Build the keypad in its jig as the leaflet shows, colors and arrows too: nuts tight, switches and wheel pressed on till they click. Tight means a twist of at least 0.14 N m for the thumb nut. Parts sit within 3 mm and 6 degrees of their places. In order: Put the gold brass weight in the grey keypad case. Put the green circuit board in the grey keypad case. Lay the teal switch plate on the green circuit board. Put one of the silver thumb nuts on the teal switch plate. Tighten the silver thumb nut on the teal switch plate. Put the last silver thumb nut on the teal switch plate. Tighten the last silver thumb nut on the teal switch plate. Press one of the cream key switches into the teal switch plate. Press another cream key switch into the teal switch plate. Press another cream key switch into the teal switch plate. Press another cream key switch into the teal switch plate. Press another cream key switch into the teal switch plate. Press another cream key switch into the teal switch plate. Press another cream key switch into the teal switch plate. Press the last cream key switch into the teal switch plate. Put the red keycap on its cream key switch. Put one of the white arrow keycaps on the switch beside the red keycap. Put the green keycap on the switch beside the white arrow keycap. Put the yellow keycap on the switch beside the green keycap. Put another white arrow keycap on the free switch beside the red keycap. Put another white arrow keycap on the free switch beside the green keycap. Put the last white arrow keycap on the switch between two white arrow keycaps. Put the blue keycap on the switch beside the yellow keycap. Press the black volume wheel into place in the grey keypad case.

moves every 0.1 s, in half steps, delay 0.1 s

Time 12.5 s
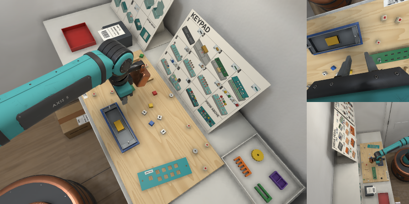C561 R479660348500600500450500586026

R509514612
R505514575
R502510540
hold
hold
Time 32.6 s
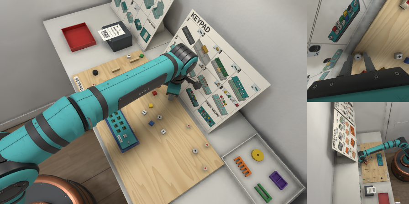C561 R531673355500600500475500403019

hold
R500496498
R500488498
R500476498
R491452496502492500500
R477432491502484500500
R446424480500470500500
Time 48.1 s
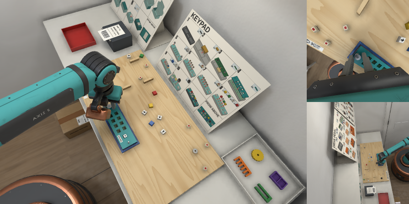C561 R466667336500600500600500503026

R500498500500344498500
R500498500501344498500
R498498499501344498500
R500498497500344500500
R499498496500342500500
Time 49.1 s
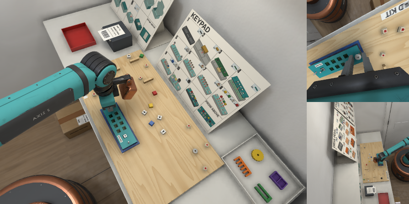C561 R466667336500600500441500581026

R500496497500344500500
R500496497500344500500
R499498498500342500500
R499498498500342500500
R498498498500342500500
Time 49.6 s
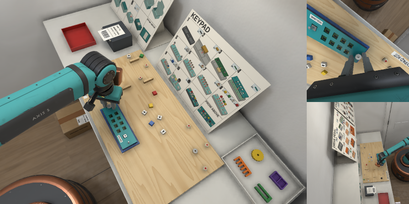C561 R466667336500600500401500490026

R498498498500344500500
R499498497500344500500
R499498497499344502500
R499498499499344501500
R499498498500342500500
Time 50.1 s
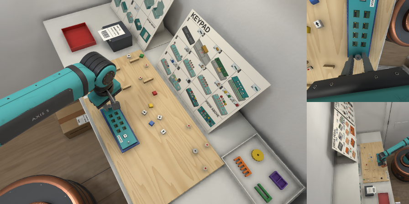C561 R466667336500600500449500414026

R499498498500350500500
R500498498500388500500
hold
hold
hold
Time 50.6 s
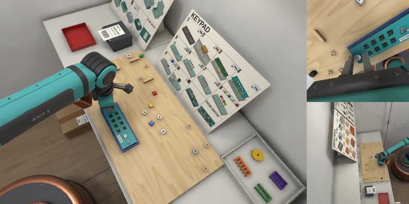C561 R466667336500600500526500403026

hold
hold
R499498498500500500474
hold
hold
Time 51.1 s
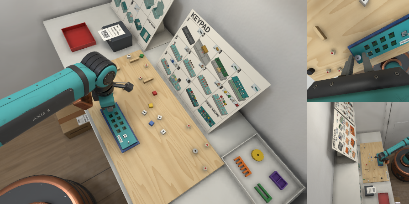C561 R466667336500600500527500404019

hold
R499498498500508500500
R499496498500546500500
R499496498500590500500
R498496498500628500500
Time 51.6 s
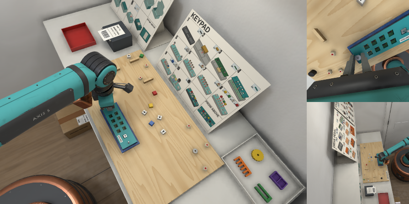C561 R466667336500600500509500400019

R498496498500646500500
R500496498500654500500
R499496498500656500500
R499496498500656500500
R500496500502656499500
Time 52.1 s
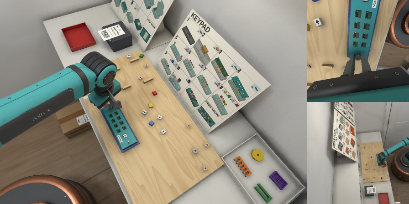C561 R466667336500600499421499438019

R500496500501656498500
R502496501501656498500
R502498501502658499500
R502498500502658498500
R502498500502658498500
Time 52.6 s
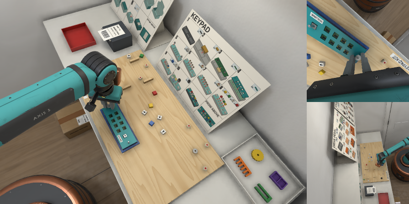C561 R466667336499600500411499546019

R502498499501656497500
R503498501501656497500
R503498500500656497500
R504498501501658498500
R504498500501658498500
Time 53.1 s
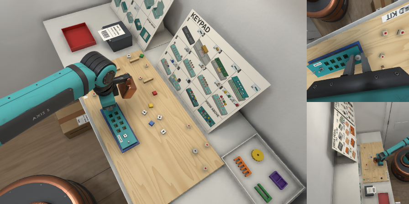C561 R466667336499600500495500600019

R504498499502658498500
R504498498502658498500
R503498497501656498500
R503498496500656500500
R502498496500656500500
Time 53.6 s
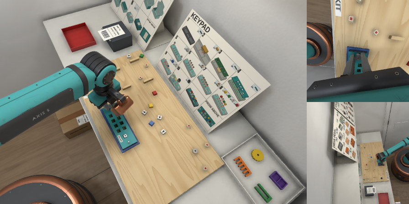C561 R466667337500600501577500563019

R501496496500658500500
R502498496500658500500
R501498496500650500500
R500498496500610500500
R501498496500566500500
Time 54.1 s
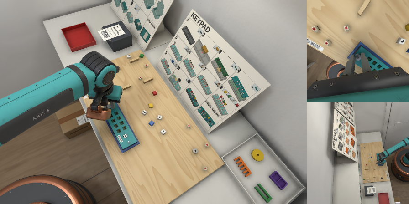C561 R466667336501600500595499470019

hold
hold
hold
hold
R500496496501498502515
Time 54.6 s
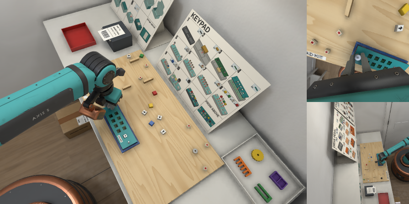C561 R466667336501600500591499458019

R500496496501498502507
R498498496500492500500
R497498499500454500500
R497498499500408500500
R497498499500372500500
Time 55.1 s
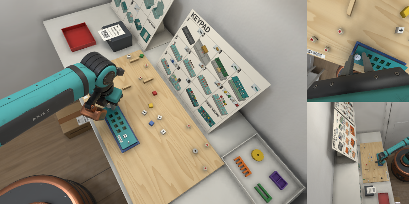C561 R466667336500600500597500475026

R500498498500354500500
R500498496500346498500
R501498496500344498500
R499498497501344498500
R498498499500344500500
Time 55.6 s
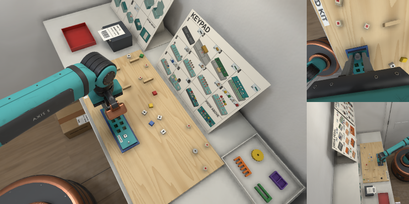C561 R466667336500600501574499568026

R499498499500342500500
R499498498500342500500
R499498498500342500500
R500496498500344500500
R500498498500344498500
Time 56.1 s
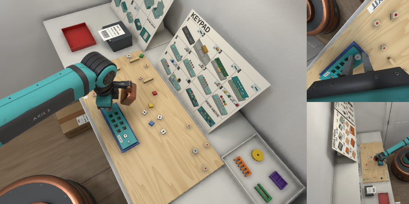C561 R466667336500600500478500598026

R498498498500344498500
R499498497500344500500
R500496497500342500500
R500496497500342500500
R501496497500342500500
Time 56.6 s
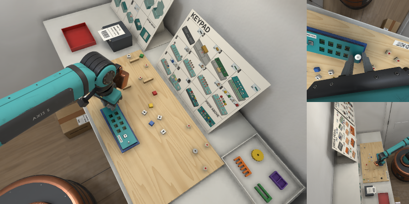C561 R466667336500600500405500531026

R499496496500344500500
R500498498500344500500
R498498498500344502500
R499498497499344502500
R499498497500344500500
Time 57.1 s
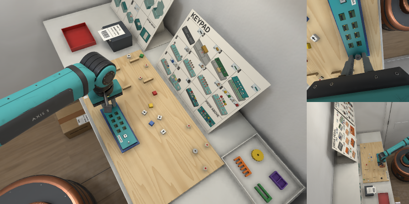C561 R466667336500600500432500426026

R500498497500342500500
R500498497500342500500
R499498498500350500500
R500498498500390500500
R500496498500434500500
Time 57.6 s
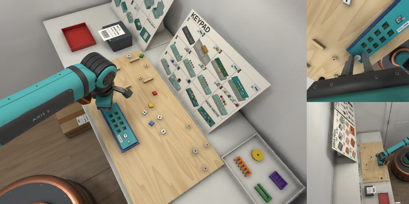C561 R466667336500600500515500401026

hold
hold
hold
R499498498
R499498498500500500474
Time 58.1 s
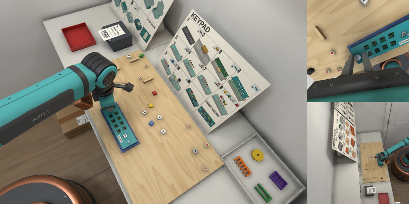C561 R466667336500600500527500404026

hold
hold
hold
R499498498500508500500
R499498498500548500500
R499498498500592500500
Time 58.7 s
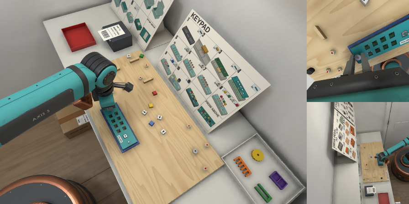C561 R466667336500600500522500402018

R498498498500628500500
R498498498500646500500
R498498498500652500500
R499498498500656500500
R499498498500656500500
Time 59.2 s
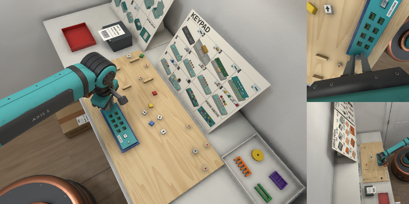C561 R466667336500600500444500417018

R499498498500658500500
R498498499500658500500
R498498499500658500500
R498498500502656500500
R500498500502656500500
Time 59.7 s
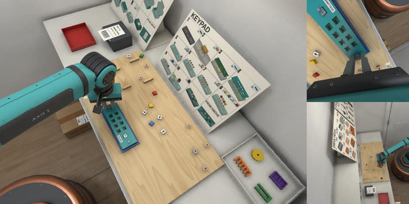C561 R466667336500600500401500517018

R500498500502656500500
R502498499502658499500
R502498499502658499500
R501498499501658499500
R501498498501656498500
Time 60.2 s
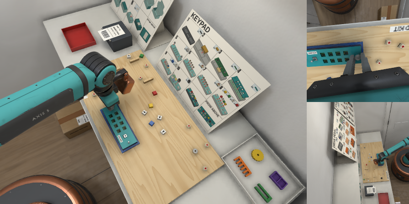C561 R466667336500600500465500594018

R503498499500656500500
R502498498500656500500
R504498498500658500500
R503498497500658500500
R503498496500658500500
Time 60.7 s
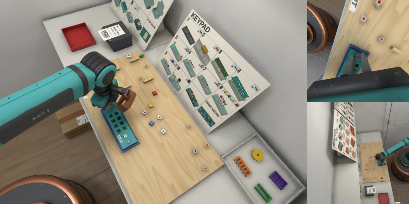C561 R466667336500600500554500584018

R502498496500656500500
R501498496500656500500
R500498496500656500500
R501498496500650500500
R500498496500612500500
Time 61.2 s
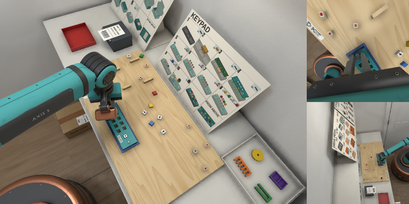C561 R466667336500600501600500496018

hold
hold
hold
hold
hold
